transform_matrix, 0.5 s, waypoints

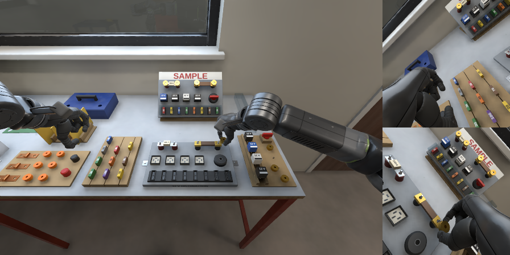R 493 -116 91, 0 0 -100, 93 36 0, 8, tips 15 32 124, 15 64 125, 7 45 63, -10 42 56, -22 42 51. L 433 333 163, 0 0 -100, -100 1 0, 19, tips 17 -23 107, 17 -71 108, 6 -43 74, -10 -40 66, -21 -39 60. Base. Head 0 40. Camera 103 1 514, 73 0 -68, 0 -100 0
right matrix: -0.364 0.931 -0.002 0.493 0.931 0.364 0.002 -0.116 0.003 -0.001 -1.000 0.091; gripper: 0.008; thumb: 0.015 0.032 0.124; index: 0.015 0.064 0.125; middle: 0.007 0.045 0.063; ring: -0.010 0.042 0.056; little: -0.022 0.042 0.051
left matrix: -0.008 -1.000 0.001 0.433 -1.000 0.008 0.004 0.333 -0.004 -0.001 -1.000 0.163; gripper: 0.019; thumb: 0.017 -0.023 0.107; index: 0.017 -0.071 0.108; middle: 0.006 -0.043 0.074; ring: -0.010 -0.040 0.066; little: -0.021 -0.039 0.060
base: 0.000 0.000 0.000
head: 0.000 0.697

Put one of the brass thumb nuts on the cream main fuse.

right matrix: -0.390 0.921 0.001 0.508 0.921 0.390 0.000 0.020 -0.001 0.001 -1.000 0.092; gripper: 0.000; thumb: 0.017 0.049 0.119; index: 0.018 0.048 0.119; middle: 0.007 0.044 0.063; ring: -0.011 0.043 0.056
left matrix: -0.008 -1.000 0.001 0.433 -1.000 0.008 0.002 0.333 -0.002 -0.001 -1.000 0.163; index: 0.017 -0.070 0.108
